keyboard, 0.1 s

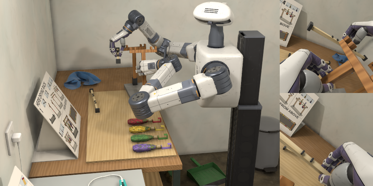R -134 544 1975, -4 100 -2, -99 -4 -16, 7, tips 15 33 125, 21 55 126, 5 54 126, -12 54 122, -28 50 109. L 10 584 1898, -20 34 92, 98 -1 22, 15, tips 12 -31 125, 25 -60 128, 4 -61 126, -12 -76 122, -27 -77 110. Base. Camera 827, -1 37 93, 100 2 0

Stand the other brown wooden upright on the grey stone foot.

R> x7 L> f1 x15
